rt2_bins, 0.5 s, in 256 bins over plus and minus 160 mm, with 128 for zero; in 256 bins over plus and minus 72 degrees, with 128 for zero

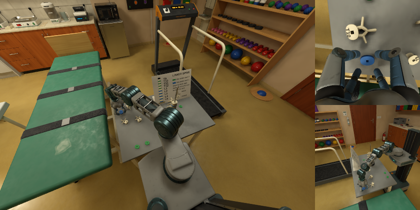R 687 247 33, 0 0 -100, -80 60 0, 62, tips 0 -40 158, 41 0 158, 0 40 158, -40 0 158. Base. Head -22 52. Camera 10 135 857, 58 -23 -78, -37 -93 0

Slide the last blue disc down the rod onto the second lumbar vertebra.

0 128 128 117 128 128 128 157 128 128 128 128 128 128 128 128 128 128 128 128 128 128 128 128 128
